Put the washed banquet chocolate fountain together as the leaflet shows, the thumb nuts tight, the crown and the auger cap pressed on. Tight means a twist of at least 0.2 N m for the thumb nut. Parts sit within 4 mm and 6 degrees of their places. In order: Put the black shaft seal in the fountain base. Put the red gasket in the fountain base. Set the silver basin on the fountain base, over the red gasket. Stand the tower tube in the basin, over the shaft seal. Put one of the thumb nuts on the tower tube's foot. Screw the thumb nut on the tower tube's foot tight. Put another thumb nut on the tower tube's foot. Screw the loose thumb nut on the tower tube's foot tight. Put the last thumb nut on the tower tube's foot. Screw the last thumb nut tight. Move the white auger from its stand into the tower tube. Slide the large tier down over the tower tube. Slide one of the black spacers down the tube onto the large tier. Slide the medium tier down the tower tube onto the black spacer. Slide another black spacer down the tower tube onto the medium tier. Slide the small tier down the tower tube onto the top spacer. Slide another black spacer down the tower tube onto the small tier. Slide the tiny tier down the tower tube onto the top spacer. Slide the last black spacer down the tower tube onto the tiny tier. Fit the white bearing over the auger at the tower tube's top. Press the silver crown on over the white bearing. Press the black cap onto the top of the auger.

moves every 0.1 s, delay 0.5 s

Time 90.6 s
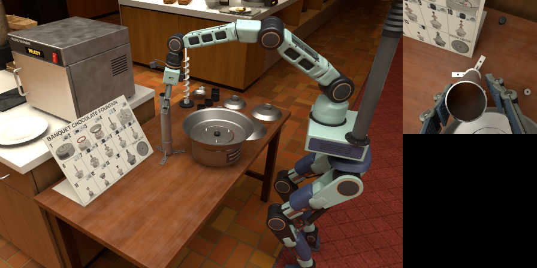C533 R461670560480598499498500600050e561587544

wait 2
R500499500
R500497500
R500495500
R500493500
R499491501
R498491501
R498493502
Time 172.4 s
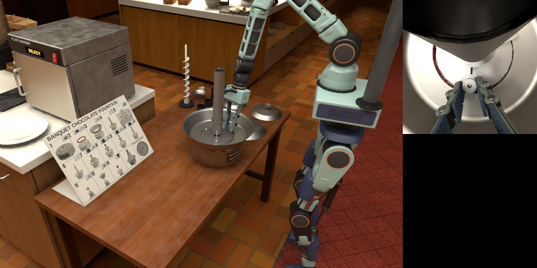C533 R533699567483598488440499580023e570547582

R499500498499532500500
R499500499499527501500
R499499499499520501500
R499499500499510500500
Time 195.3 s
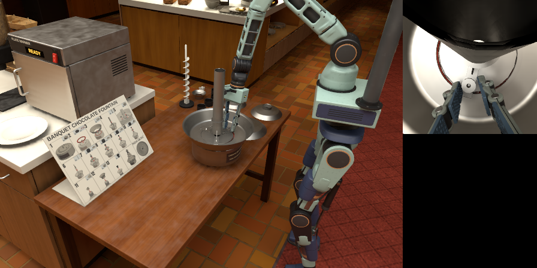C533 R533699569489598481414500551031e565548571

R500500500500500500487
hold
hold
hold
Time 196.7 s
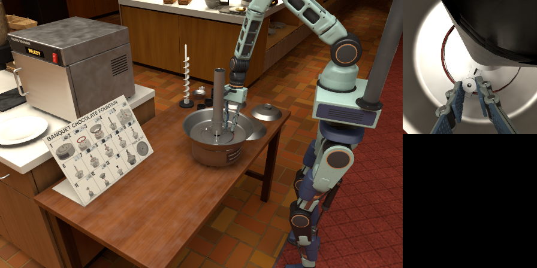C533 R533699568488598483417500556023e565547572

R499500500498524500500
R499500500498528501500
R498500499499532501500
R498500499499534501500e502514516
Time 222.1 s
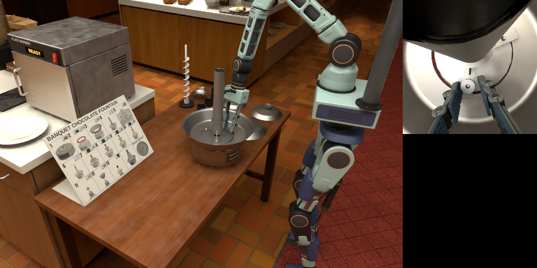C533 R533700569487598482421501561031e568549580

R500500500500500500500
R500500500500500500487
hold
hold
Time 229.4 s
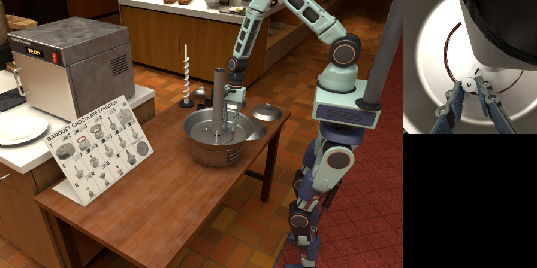C533 R534700569491598480410500544024e568549579

R498500502500517500500
R499500502500513500500
R499500502500512500500
R498500502500512501500e505502512
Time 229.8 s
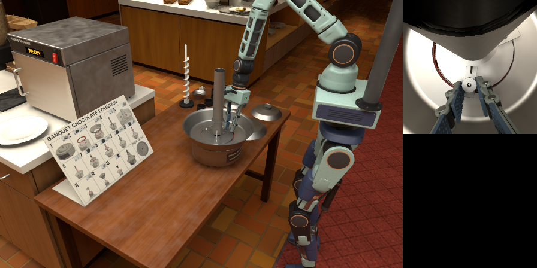C533 R534700568484598487438500579024e570548582

R498500502500514501500e505504514
R498500501501522500500e505506517
R499500501501530500500
R499500501500533500500
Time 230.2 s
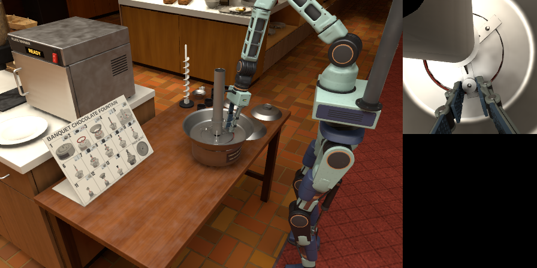C533 R534700567481598491460501592024e571548584

R500500501499533500500
R499500501500529500500
R499500501500521500500
R500500502500512500500
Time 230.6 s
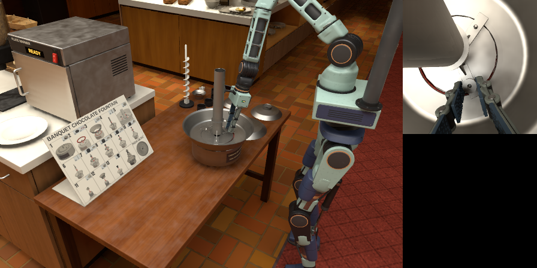C533 R533700567479598497487500599023e573551591

hold
hold
R500500502500501500514
R500500502500501500507
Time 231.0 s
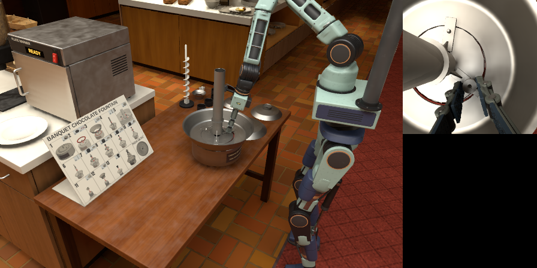C533 R532700566480598506530500596025e572553592

hold
hold
R500500500500499500500
R500500500500492500500e502501504
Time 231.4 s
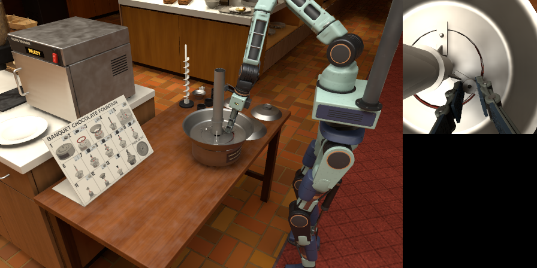C533 R532700566480598507536500593024e572553592

R500501501500484500500
R501501501500475500500
R500501501500469500500
R499501501500466500500
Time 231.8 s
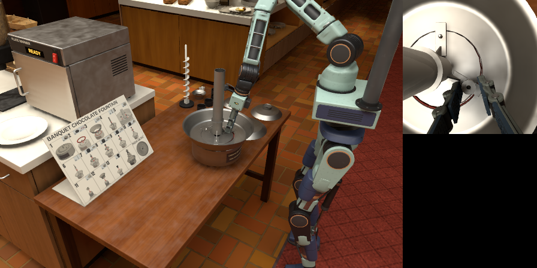C533 R532700567480598507537500593031e572553592

R499499502500466500500
R500499501500467500500
R500500501500467500500
R500500501500467500500
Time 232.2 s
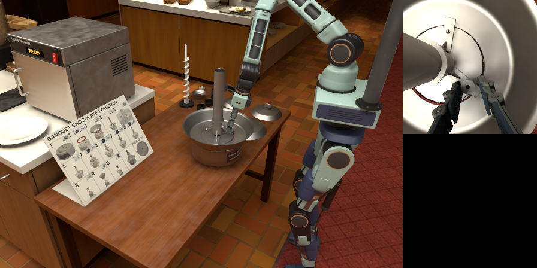C533 R533700567479598502509500600031e573551592

R499500501500466500500
R499500501500466500500
R499501501500467500500e492503488
R499501502501473500500
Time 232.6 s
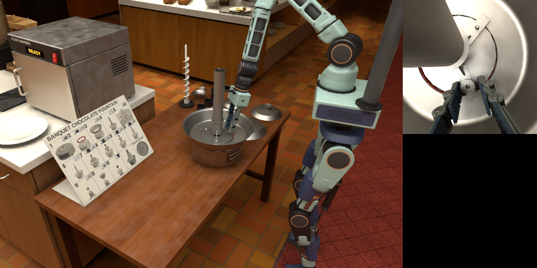C533 R533700568481598491459500591031e571548584

R499501502501480500500
R500501501500489500500
R500501500
hold
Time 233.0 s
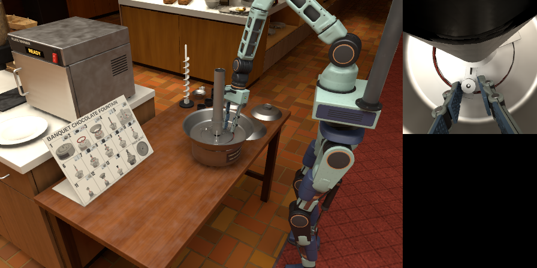C533 R533700568488598482419500558031e568549578

hold
R500501499500501500486
hold
hold
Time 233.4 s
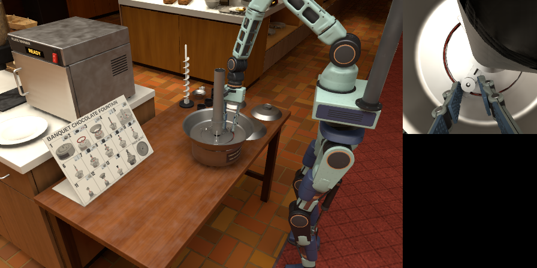C533 R533700569493598480407501536031e566549577

hold
hold
hold
R498501500500500500504
hold
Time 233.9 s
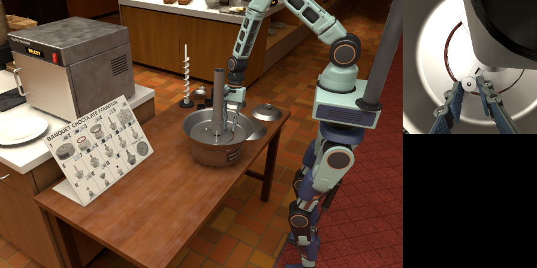C533 R533700569493598480407501536024e566549576

hold
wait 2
R499501500501509501500
R499501499501518501500
R499501499500526500500
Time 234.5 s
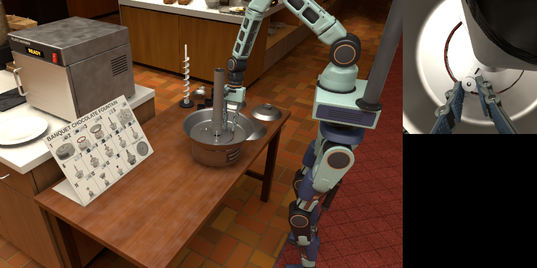C533 R533700569493598480407501536024e566549576

R498501499499530500500
R498501499500525500500
R498501500500517500500
R499500500500498500500
hold
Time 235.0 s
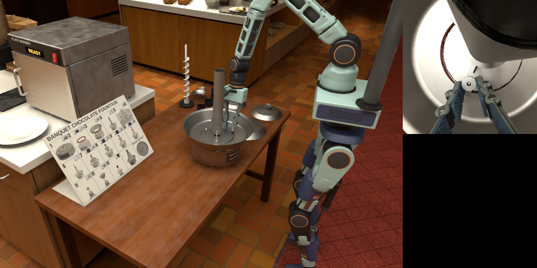C533 R534700569489598483417500556024e568548577

hold
hold
hold
hold
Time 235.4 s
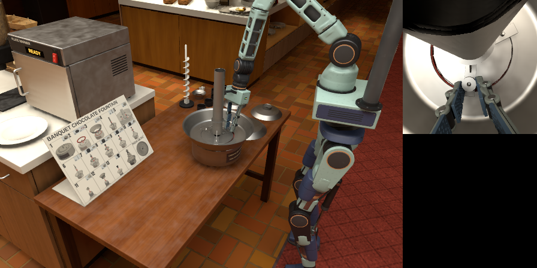C533 R534700568486598485430500571023e569548578

hold
hold
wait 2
R500500500500501500490
hold
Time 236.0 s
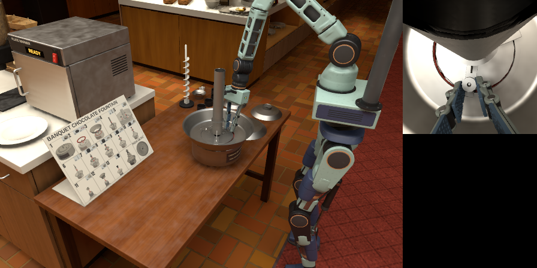C533 R534700568486598485428500569023e569548579

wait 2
R500500500500504500500
R500500500500508500500
R500500500500510500500
R500500500500509500500
R500500500500506500500
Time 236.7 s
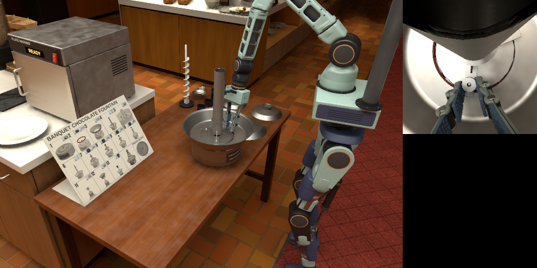C533 R534700568486598485428500569022e569548579

hold
hold
hold
hold
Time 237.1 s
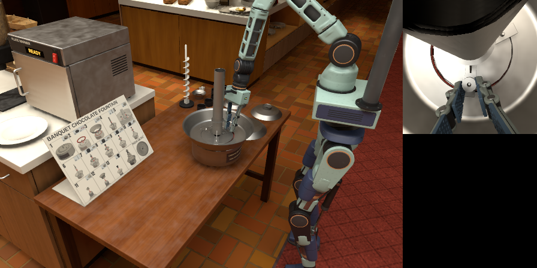C533 R534700568484598486435500576022e569548580

R500500500500505500500
R500500500500509500500
R500500500500510500500
R500500500500509500500
R500500500500506500500
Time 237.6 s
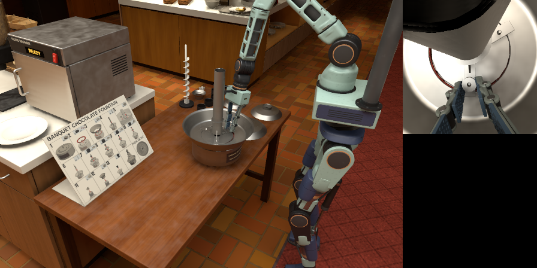C533 R534700568484598487438500578022e570548580

hold
hold
hold
R500500501
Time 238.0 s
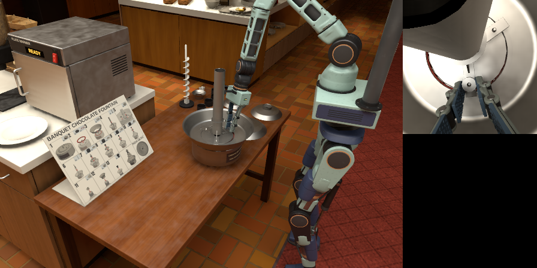C533 R534700568482598489448500585022e570548582

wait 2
R500500500500505500500
R501500500500508500500
R500500500500510500500
R500500500500510500500
hold
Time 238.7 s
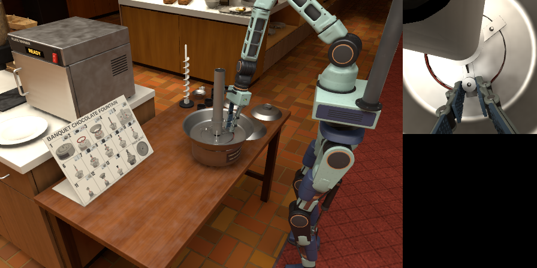C533 R534700568482598489449500586022e571548582

R500500501
hold
hold
hold
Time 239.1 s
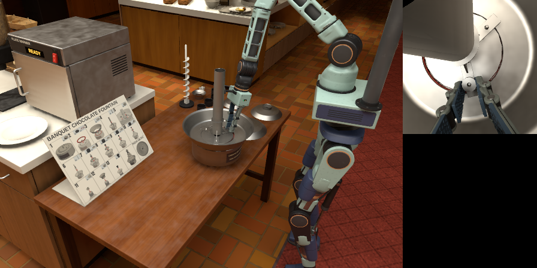C533 R534700567481598492460500592022e571548585

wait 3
R500500501500501500500
hold
hold
R500500500500505500500
R500500500500509500500
R500500500500510500500e503503509
R500500500500510500500
hold
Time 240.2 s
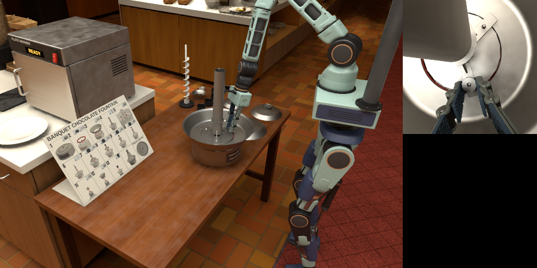C533 R534700567481598492462500592022e572548585

hold
hold
hold
hold
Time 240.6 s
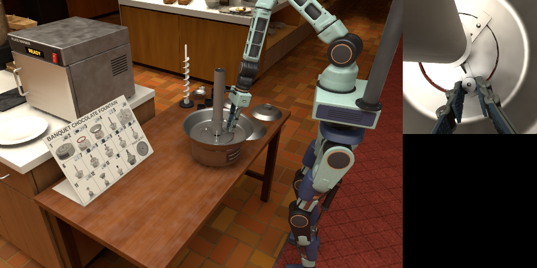C533 R534700567480598495474500596022e573549588

R500500500500504500500
R500500500500507500500
R500500500499508500500
R500500500499508500500
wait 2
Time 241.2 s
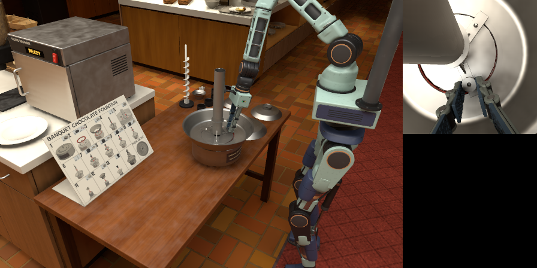C533 R534700567480598495475500597022e573549588

R499500500500501500500
hold
hold
R499500500500501500515
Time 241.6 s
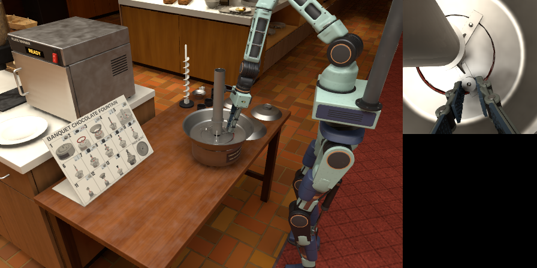C533 R534700567479598497485500599023e573550590

R499500500500501500510
hold
hold
hold
hold
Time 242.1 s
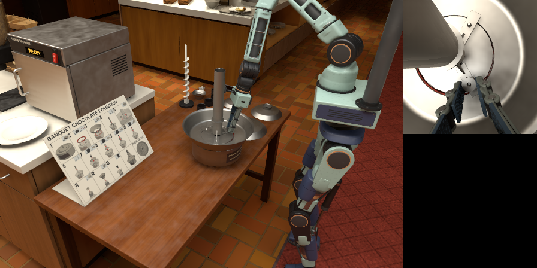C533 R534700567479598497486500599026e573550590

R501498500
R502496501
R504493501
R505490502
R507486502e511485493
R510482503
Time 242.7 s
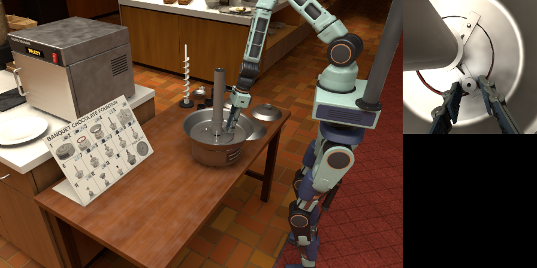C533 R534700567479598497486500599033e573550589

R513479504
R514479505500499500500
R511481510500497499500
R505483515500495499500
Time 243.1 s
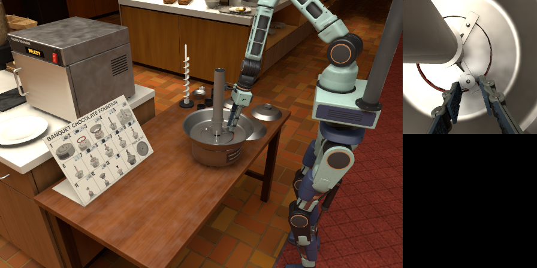C533 R535696568479598497486500599033e577545587

R494484518500492501500
R489488523500489500500
R483492528500486500500
R477495530501483500500e485509497
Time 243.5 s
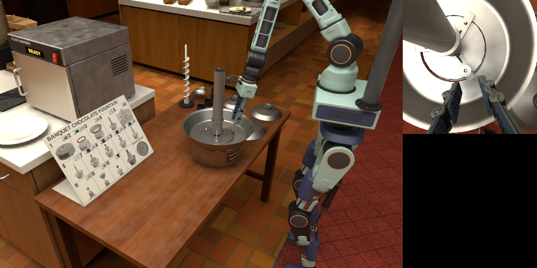C533 R541687570479598497485500599033e582534577

R475496534501483500500
R474495533500483500500
R475496531500483500500
R474497529500483500500
